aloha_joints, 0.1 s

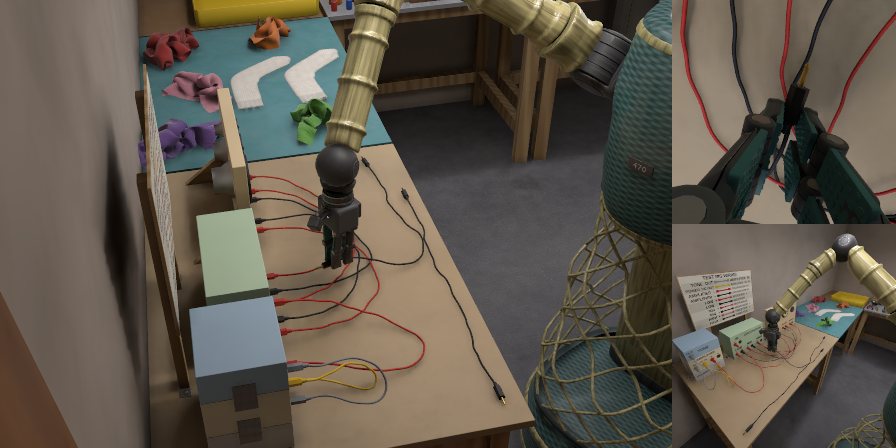R joints 133 31 15 103 -53 -42 36, 739 -339 78, 2 0 -100, -9 -100 0, 13. Torso joints 622. Base. Camera 1555 804 1193, -47 -66 -59, -80 60 -3
[2.314, 0.547, 0.266, 1.806, -0.924, -0.731, 0.627, 0.11, 0.622, 0.000, 0.000, 0.000]

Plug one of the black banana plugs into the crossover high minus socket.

[2.283, 0.564, 0.223, 1.720, -0.875, -0.732, 0.718, 0.00, 0.621, 0.000, 0.000, 0.000]
